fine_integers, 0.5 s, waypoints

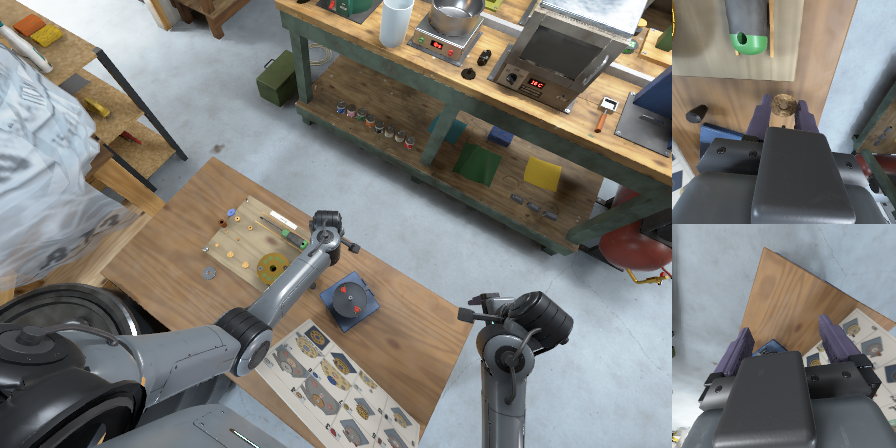R 401 -245 252, 0 0 -100, -86 -51 0, 94. L 460 187 34, 0 0 -100, 98 -22 0, 36. Base. Camera 210 27 965, 33 18 -93, 47 -88 0
40133,-24529,25210,-27339,15469,22,9400,45991,18687,3350,24499,19607,20,3583,0,0,0

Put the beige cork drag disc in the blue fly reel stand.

40117,-24543,25209,-27342,15469,17,9400,35283,6003,10954,28113,13984,62,45,-9,0,0
